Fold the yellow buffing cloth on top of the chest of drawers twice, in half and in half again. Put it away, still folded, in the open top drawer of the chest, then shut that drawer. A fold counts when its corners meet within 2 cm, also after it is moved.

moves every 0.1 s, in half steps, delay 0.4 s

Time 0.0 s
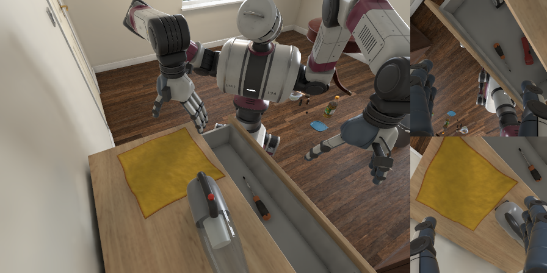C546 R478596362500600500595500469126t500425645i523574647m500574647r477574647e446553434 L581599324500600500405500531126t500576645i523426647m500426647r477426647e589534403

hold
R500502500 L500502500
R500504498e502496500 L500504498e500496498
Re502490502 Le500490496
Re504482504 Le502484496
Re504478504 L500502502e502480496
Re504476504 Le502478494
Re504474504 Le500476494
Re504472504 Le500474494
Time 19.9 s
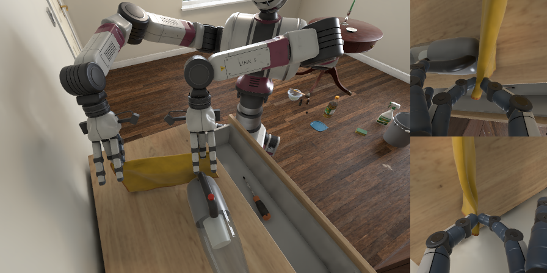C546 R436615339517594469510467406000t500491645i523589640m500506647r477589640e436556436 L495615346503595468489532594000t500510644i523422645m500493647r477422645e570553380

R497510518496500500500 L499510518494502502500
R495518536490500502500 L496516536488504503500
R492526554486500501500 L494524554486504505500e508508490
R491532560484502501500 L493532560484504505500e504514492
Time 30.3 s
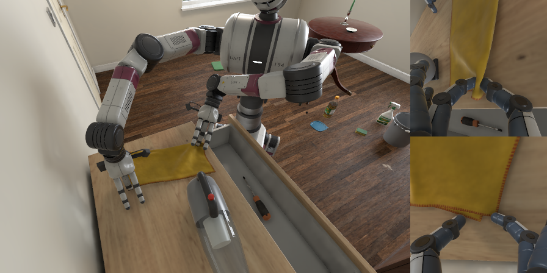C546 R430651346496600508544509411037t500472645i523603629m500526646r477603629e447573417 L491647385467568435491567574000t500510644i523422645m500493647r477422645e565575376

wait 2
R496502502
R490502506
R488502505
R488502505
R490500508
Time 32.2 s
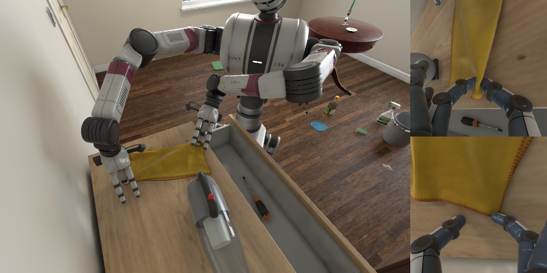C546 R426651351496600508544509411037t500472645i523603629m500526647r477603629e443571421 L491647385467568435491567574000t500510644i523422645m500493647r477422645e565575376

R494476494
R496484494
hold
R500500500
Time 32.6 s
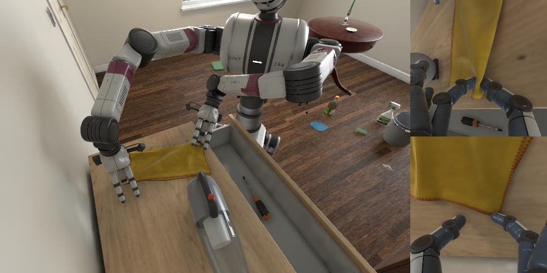C546 R425650351496600508544509411037t500472645i523603629m500526647r477603629e442571422 L491647385467568435491567574000t500510644i523422645m500493647r477422645e565575376

hold
R500500500500498500500t500499500m500502500 L500498502t500475485m500539472
R504496502500496500500 L500494508t500484491i500494497m500527482r500494497
R506490502500494500500m500501500 L497488516t500504498i500486492m500501495r500486492
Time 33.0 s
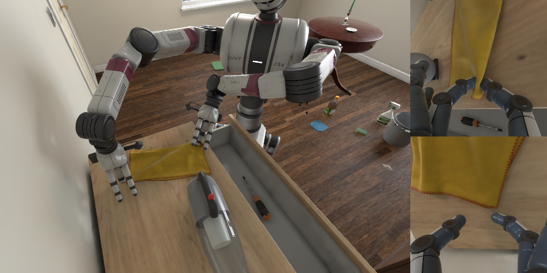C546 R425646350496600508544509411037t500472645i523603629m500526647r477603629e443570421 L491647385467568435491567574000t500510644i523422645m500493647r477422645e565575376

R510484504500488498500 L497486524t500518501i500483490m500481500r500483490
R518484507498482498500 L497486528t500521502i500484490m500477501r500484490
R524484509498478500500 L497486530i500488491m500479502r500488491
R527484513498474500500 L497482528502500500500t500509500i500493494m500491500r500493494e494512502
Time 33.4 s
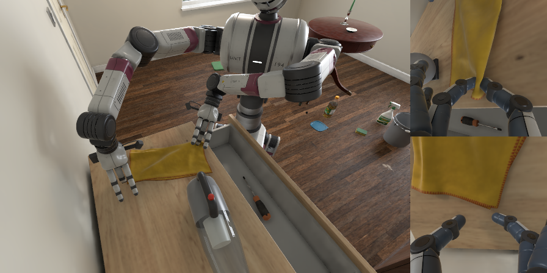C546 R425646350496600508546509412039t500471645i523603629m500528647r477603629e443570421 L490646386467568435491567574000t500510644i523419644m500493646r477419644e565575377

R529484513498470498500 L499470518514500501500t500503500m500498500e517508487
R533484513500466498500 L502452506528500503500e543494472
R537484514500462498500e487482519 L520430493540498502500i500498498r500498498e570484457
R539484516498460496500 L541418484546496500500
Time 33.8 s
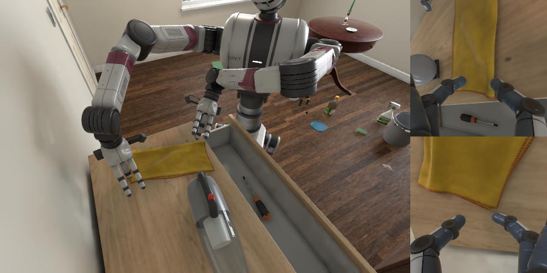C546 R429642352495600506558508419039t500471645i523603629m500528647r477603629e442565424 L490643392466568435491567574038t500528645i523400632m500472646r477400632e562573379

R541486516498460496500 L565424471538496496500
R541484516498460498500 L584434463528494489500e598478466
R543486518500458498500 L594442462523494487500e597484472
R541486516500458496500 L596446458519494485500e599482478
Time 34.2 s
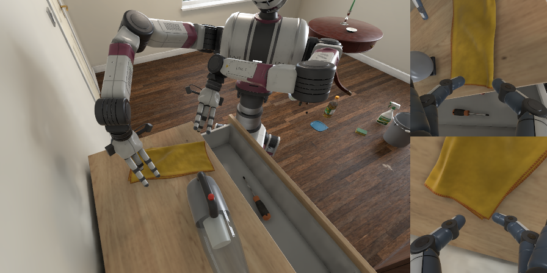C546 R437639355495600504577506437039t500471645i523603629m500528647r477603629e439560429 L493632393467581451490548587040t500530645i523399631m500472646r477399631e570573374

R539488516500458496500 L596446458519496485500e593484486
R539488516500460496500 L596444460519496485500e590484492
R537492516500462496500 L598446460519496483500e588488498
R535490513500464496500 L598446458519496483500
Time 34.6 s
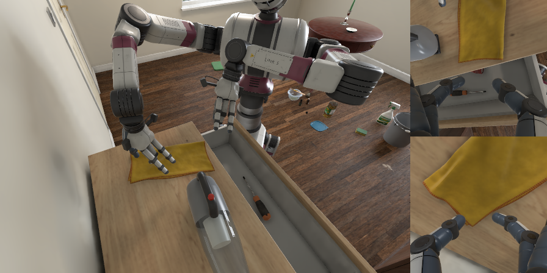C546 R446636358496600501593504463039t500471645i523603629m500528647r477603629e437557433 L510618386474591468489530595040t500530645i523399631m500472646r477399631e592568365

R531496513500468498500 L596450458521496483500e582474511
R528496509500472498500 L594446458521498483500e583452523
R524498509500476498500 L592448462519498485500e577446531
R520498509500480498500 L582452465515498487500e563450533
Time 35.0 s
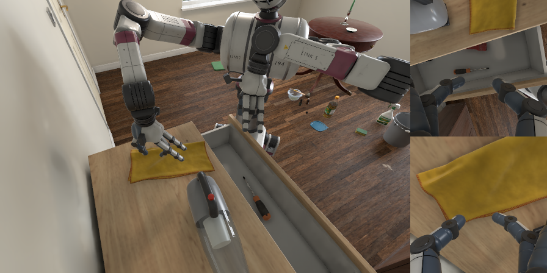C546 R454634361498600500600502492039t500471645i523603629m500528647r477603629e436554436 L531606378484597480489518598040t500530645i523399631m500472646r477399631e611565363

R514500507500486498500 L565464473512498489500e541460528
R508502502500492498500 L547474478510500490500e531472521
L524486489e513482513
L508494496
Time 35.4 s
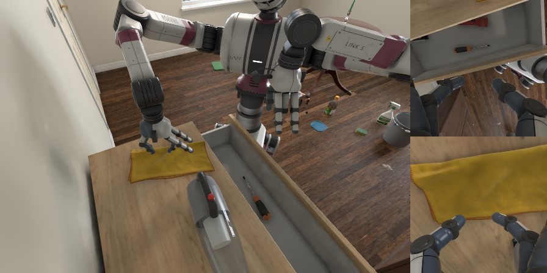C546 R460633364500600500599500514039t500471645i523603629m500528647r477603629e436554437 L553594369496600495489504599040t500530645i523399631m500472646r477399631e632555369

hold
hold
R487506487
R473514475502504496500
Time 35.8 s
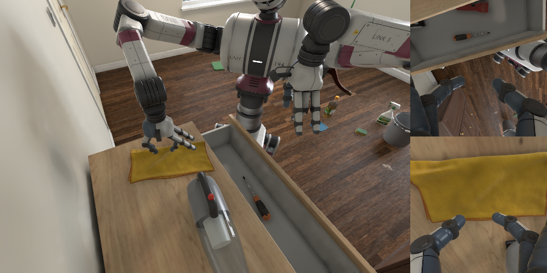C546 R461633364501600500598500518039t500471645i523603629m500528647r477603629e436554437 L559591366500600500489500599040t500530645i523399631m500472646r477399631e636551372

R458526462502506494500
R446532454502508492500
R440534449500508492500e505550468
R440532447500508492500e512554462 Le500500500
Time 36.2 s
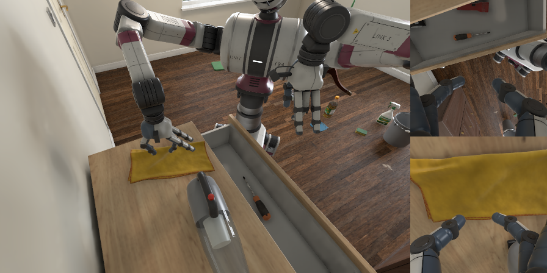C546 R459634361502600500599498516039t500471645i523603629m500528647r477603629e436556435 L559590366500600500489500599040t500530645i523399631m500472646r477399631e636550372

R444532450500508492500
R452532454500508494500
R467530469
R483528485498502500500
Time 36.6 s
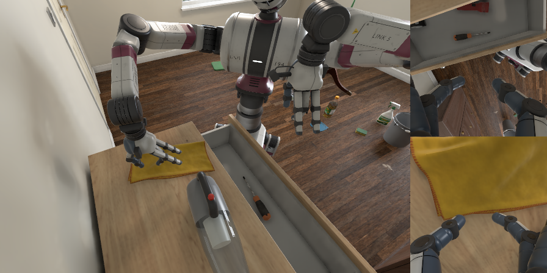C546 R448640352507600501599492511039t500471645i523603629m500528647r477603629e437563430 L559590366500600499489501599040t500530645i523399631m500472646r477399631e636550372

R494518496
hold
R500500500500500500500
hold
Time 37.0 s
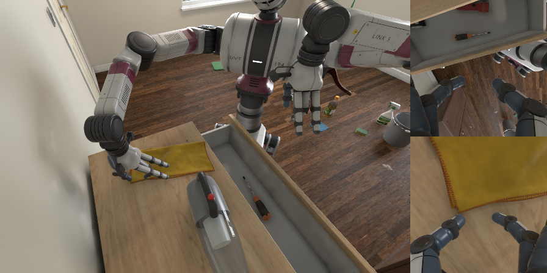C546 R439648344512599502599488507039t500471645i523603629m500528647r477603629e442575421 L559590366500600500489500599040t500530645i523399631m500472646r477399631e636550372

R500500500
R500502500
R498510498
R498516498500502500500
R500516498
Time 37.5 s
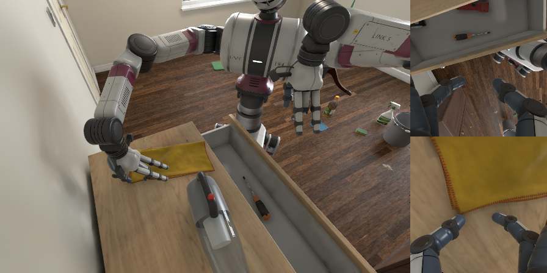C546 R439648344512599501599488507039t500471645i523603629m500528647r477603629e442575421 L559590366500600500489500599040t500530645i523399631m500472646r477399631e636550372

R500510500
R500504500
R500504500
R496504502t500499501
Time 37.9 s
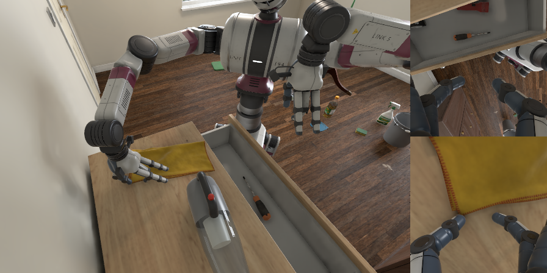C546 R439651344512599501599488506039t500471645i523603629m500528647r477603629e443577420 L559591366500600500489500599040t500530645i523399631m500472646r477399631e636550372

R490504502
R486504501t500498501
R484502503
R484502505t500496501
R484504507t500495501
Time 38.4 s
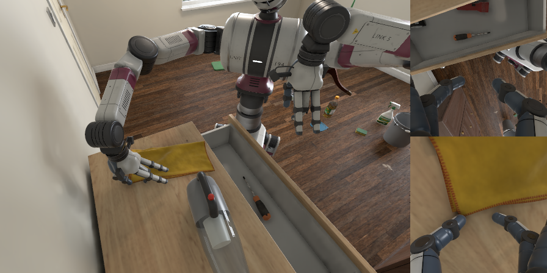C546 R438651344512599501599488506038t500472644i523603629m500528647r477603629e443577420 L559590366500600500489500599040t500530645i523399631m500472646r477399631e636550372

R490504510
R494504512t500494502
R498504512
R500504510
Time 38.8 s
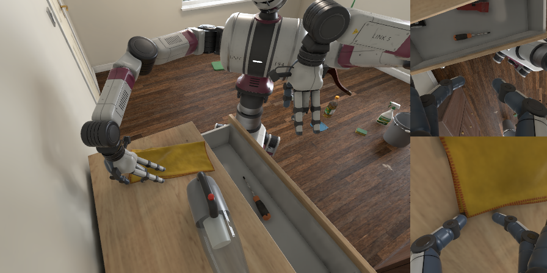C546 R435651345512599501599488506037t500473644i523603629m500528647r477603629e442577421 L559590366500600500489500599040t500530645i523399631m500472646r477399631e636550372

Rt500495501
R500502502
R500490502
R502472502t500497500
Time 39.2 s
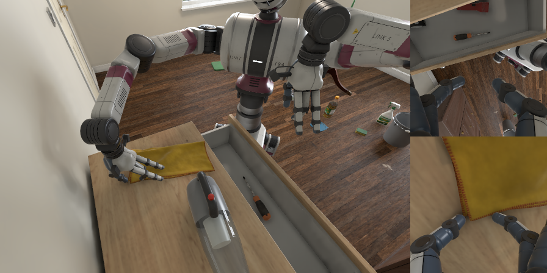C546 R434651347511599501599489506040t500470645i523603629m500528647r477603629e440576423 L559590366500600500489500599040t500530645i523399631m500472646r477399631e636550372

R512460506498500500500t500501500
R525460513498498502500t500503499e485470523
R547466524500494504500
R565470533502492506500
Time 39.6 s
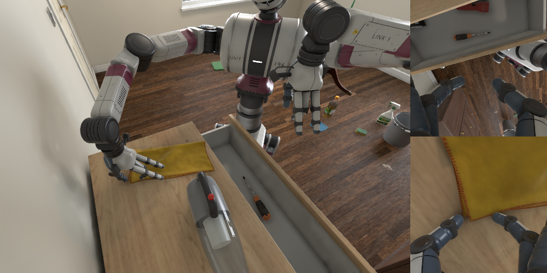C546 R434650347512599501599488506043t500467646i523603629m500528647r477603629e440575423 L559591366500600500489500599040t500530645i523399631m500472646r477399631e636550372

R577472537500492508500
R578472539500492508500t500501500
R578474539500492508500
R575474537500492508500e505464514
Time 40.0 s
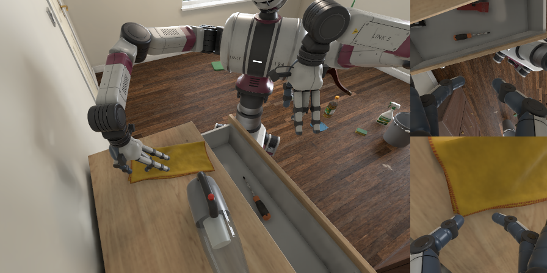C546 R442642351509600501599491509041t500469645i523603629m500528647r477603629e437569428 L559590366500600500489500599040t500530645i523399631m500472646r477399631e636550372

R561480531500494506500e506476508
R545484522500496502500
R524492511
R508498502502500500500
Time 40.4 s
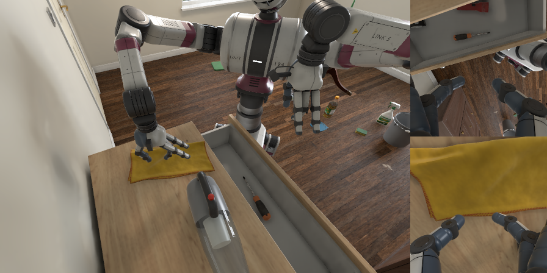C546 R460635360501600500599499516040t500470645i523603629m500528647r477603629e437556434 L559591366500600500489500599040t500530645i523399631m500472646r477399631e636550372

R500500500502500500500
hold
R496500498
R482504491500502500500
